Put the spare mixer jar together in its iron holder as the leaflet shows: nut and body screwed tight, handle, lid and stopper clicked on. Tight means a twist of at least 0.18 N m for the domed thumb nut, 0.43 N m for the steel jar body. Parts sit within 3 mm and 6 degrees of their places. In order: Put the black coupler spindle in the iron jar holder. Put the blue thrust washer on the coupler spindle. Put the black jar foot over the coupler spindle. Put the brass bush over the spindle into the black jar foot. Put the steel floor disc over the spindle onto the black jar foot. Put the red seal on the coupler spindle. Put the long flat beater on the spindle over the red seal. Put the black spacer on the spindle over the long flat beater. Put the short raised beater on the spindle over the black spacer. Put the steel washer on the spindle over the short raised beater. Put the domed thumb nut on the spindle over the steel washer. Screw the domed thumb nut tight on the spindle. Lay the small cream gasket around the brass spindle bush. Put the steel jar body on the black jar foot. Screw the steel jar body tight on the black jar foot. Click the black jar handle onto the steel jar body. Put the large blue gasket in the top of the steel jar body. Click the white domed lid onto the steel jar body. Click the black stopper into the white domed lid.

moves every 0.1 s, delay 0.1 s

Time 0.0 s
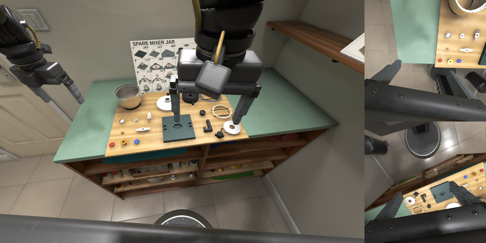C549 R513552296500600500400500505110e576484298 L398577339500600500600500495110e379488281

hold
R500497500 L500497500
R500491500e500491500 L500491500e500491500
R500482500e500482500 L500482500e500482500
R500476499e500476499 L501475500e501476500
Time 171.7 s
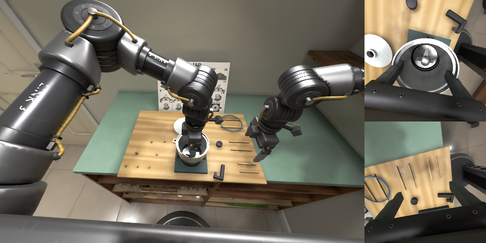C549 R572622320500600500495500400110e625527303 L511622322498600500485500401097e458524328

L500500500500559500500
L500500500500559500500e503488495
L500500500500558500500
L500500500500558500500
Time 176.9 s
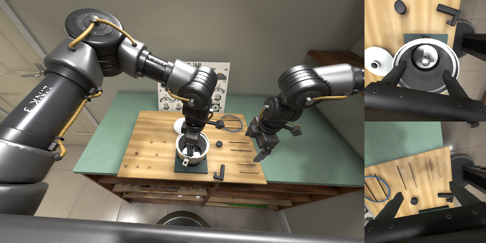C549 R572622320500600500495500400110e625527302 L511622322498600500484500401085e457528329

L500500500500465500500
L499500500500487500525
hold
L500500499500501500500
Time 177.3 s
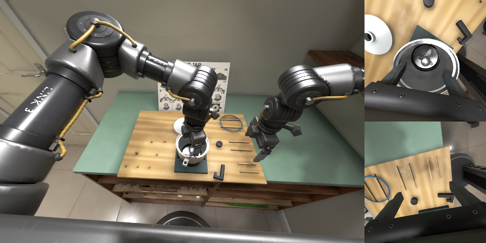C549 R572622320500600500495500400110e625527303 L511622322498600500525500403085e457529329

hold
L500500500
L500500500499501500500
hold
hold
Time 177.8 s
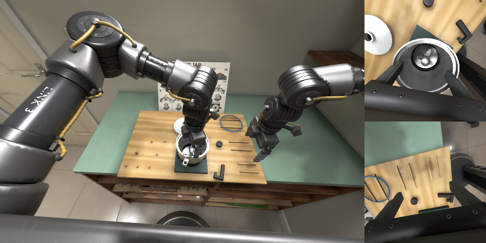C549 R572622320500600500495500400110e625527303 L511622322498600500525500403098e457529329

hold
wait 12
L500500500500525500500
L500500500499550500500e501489497
L500500500499561500500
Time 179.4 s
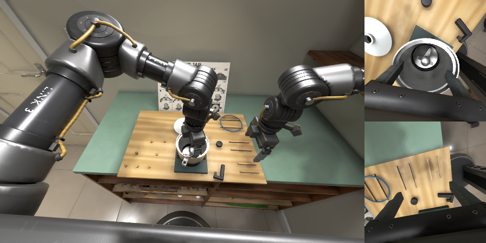C549 R572622320500600500495500400110e625527303 L511622322498600500513501401098e457528329

L500500500500561500500
L500500500500562500500e504487495
L500500500499562500500
L500500500500561500500
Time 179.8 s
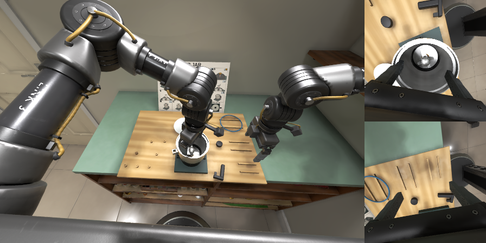C549 R572622320500600500495500400110e625527303 L511622322499600501424500435099e458522327

L500500500500562500500e505488494
L500500500500561500500
L500500500500561500500
L500500500500561500500
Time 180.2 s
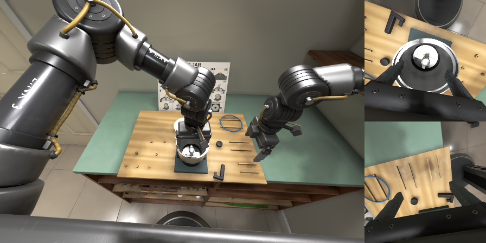C549 R572622320500600500495500400110e625527303 L511622323501600501402500518099e460517325

L500500500500562500500e506488493
L500500500501561500500
L500500500501561500500
L500500500500561500500e502496498
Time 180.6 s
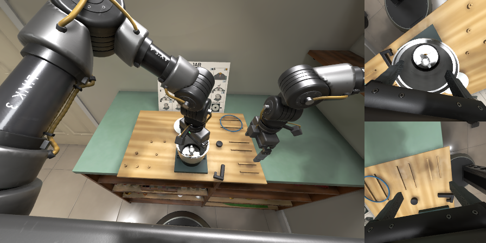C549 R572621320500600500495500400110e625527303 L511622322501600500452500588099e462513322

L500500500500561500500
L499500500501562500500e500499500
L499500500501559499500e498501501
L500500500500549500500
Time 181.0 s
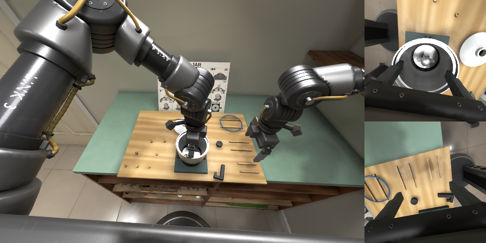C549 R572622320500600500495500400110e625527303 L511623322501600499528500596098e463512322

L500500500500537500500
L500500500500526499500e497502502
L500500500500520499500e494507505
L500500501500516499500
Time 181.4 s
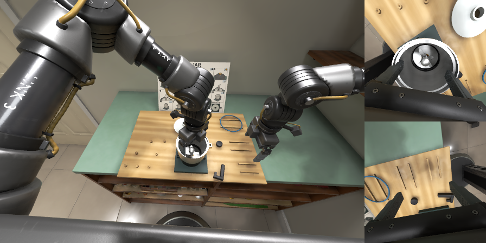C549 R572622320500600500495500400110e625527303 L511623322501600499577500564098e462513322

L500500500500512499500
L500500500500507499500
hold
hold
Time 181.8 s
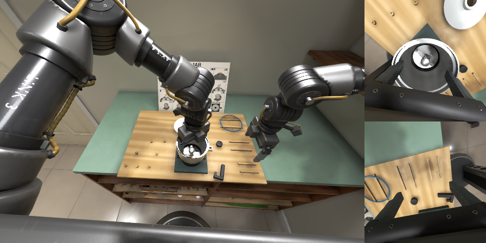C549 R572622320500600500495500400110e625527303 L511623322500600498584500554098e462513322

hold
hold
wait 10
L500500500500492500500
L500500500500484500500
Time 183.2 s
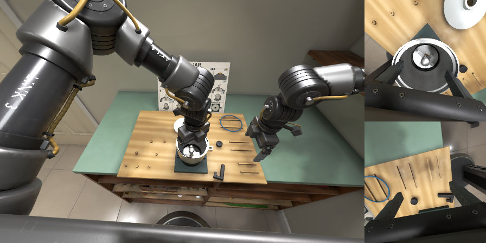C549 R572622320500600500495500400110e625527303 L511623322500600499584500554098e462513322

L500500501500487499500
hold
L500500500500503500500
L500500500500507499500
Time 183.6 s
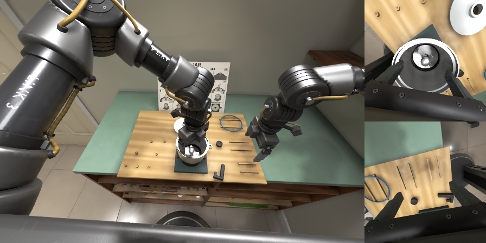C549 R572622320500600500495500400110e625527303 L511623322501600499576500565098e462514323

L500500500500508499500
L500500500500508500500
hold
hold
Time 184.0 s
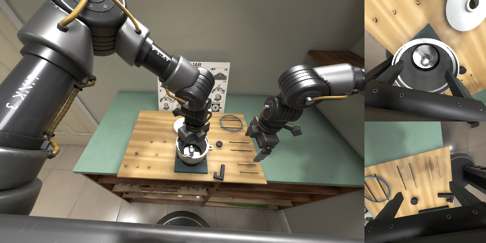C549 R572622320500600500495500400110e625527303 L511623322500600499582501557098e462513322

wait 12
L500500501500503499500
L500500501500505499500
hold
hold
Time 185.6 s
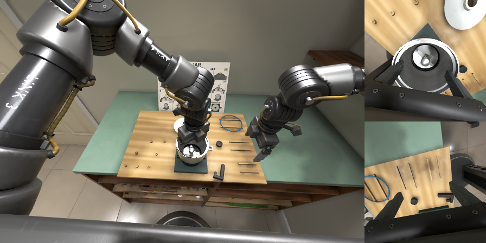C549 R572622320500600500495500400110e625527303 L511623322501600498584500555098e462513323

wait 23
L500500500501503500500
hold
hold
hold
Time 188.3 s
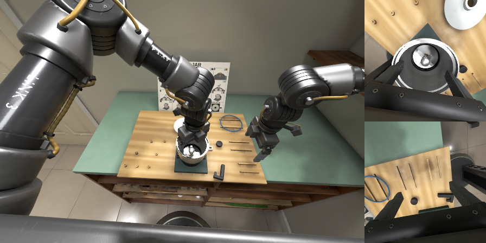C549 R572622320500600500495500400110e625527303 L511623322500600498584500554098e462513322

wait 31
L500500501500503499490
L500500501500503499490
L500500500500503500490
L500500500500502500496
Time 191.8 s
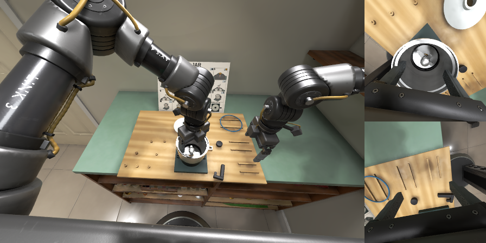C549 R572622320500600500495500400110e625527303 L511623322501600498585500553088e462513322

hold
hold
L500500499500500500505
L499500500500500500500
hold
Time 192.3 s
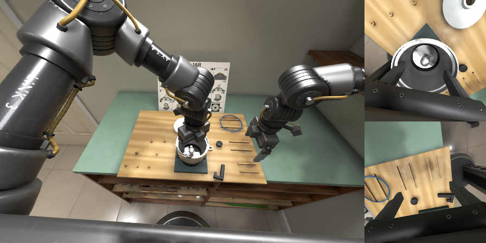C549 R572622320500600500495500400110e625527303 L511623322501600498585500552088e462513322

hold
L500496499
L500486499
L498477501500495500500
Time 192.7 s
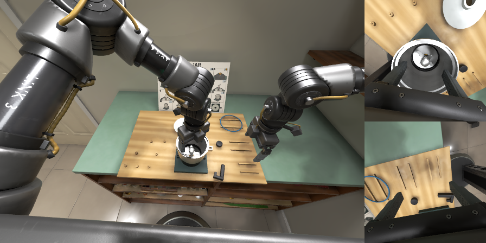C549 R572622319500600500495500400110e625527302 L511621322501600498585500552083e461512321

L491476506500482500500
L483480511500468500500
L478488515500458500500
L476493517500453500500
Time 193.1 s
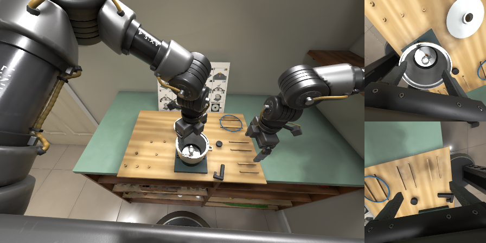C549 R572622320500600500495500400110e624527303 L508613325501600499571500571083e455508322

L475497517500452501500
L476498516500452501500e476503505
L476499516500451500500e476504504
L475500517500451500500
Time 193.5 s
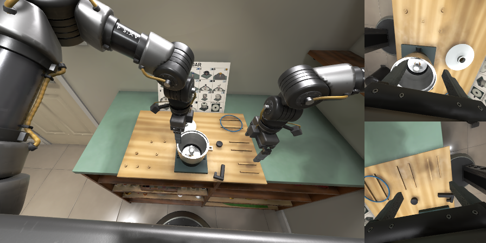C549 R572622319500600500495500400110e625527302 L498611331501600499510500599083e444509324

L475501517500452501500
L475501517500452501500
L476502516500452500500
L476502516500452500500
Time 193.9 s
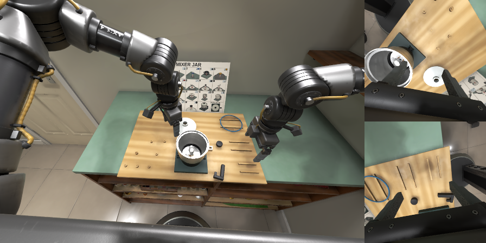C549 R572622320500600500495500400110e625527302 L488612338501600500443500582083e434513326

L475503516500452501500e480506501
R498499499500497500460 L475503516500452501500
R493499497500490500460 L475503517500451501500
R486498494500480500460 L476504516500452500500
